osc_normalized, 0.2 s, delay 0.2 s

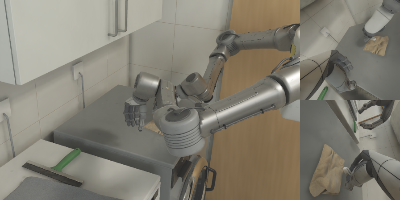R 635 -69 57, 47 -35 -81, 60 80 0, 4, tips 17 37 122, 19 66 123, 7 49 68, -11 47 60. L 629 170 118, -7 5 -100, -77 63 8, 36, tips 14 -24 134, 25 -77 135, 6 -76 136, -11 -77 132. Camera 135 1238 787, 35 -83 -43, -91 -40 4

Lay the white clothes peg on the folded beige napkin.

[-0.039, 0.038, -0.084, 0.000, 0.000, 0.000, 1.00, 0.000, -0.014, 0.004, -0.006, 0.015, 0.004, 0.000, -0.003, 0.019, 0.000, -0.004, 0.011, -0.001, -0.001, 0.003, 0.000, 0.000, 0.000, 0.31, 0.000, 0.000, 0.000, 0.000, 0.000, 0.000, 0.000, 0.000, 0.000, 0.000, 0.000, 0.000]
